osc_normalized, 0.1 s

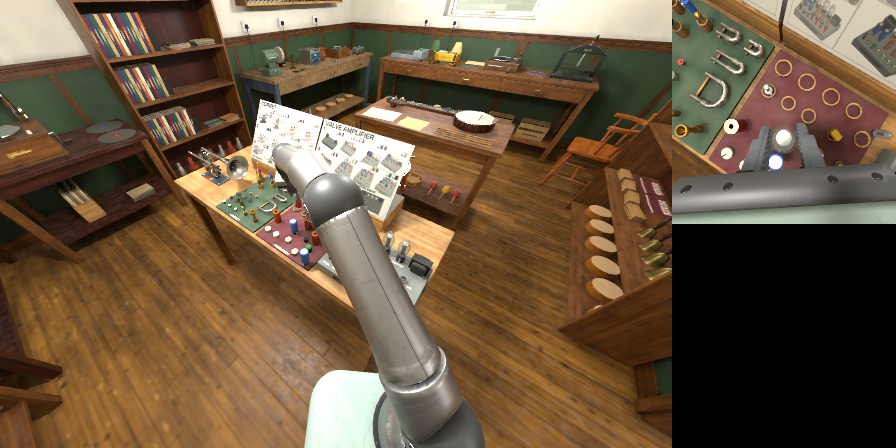R 689 360 181, 40 4 -91, 8 -100 0, 29. Head 5 46. Camera 13 156 718, 70 6 -72, 8 -100 0

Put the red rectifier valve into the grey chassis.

[-0.037, -0.065, 0.013, -0.005, -0.002, -0.111, 0.61, 0.000, 0.000]
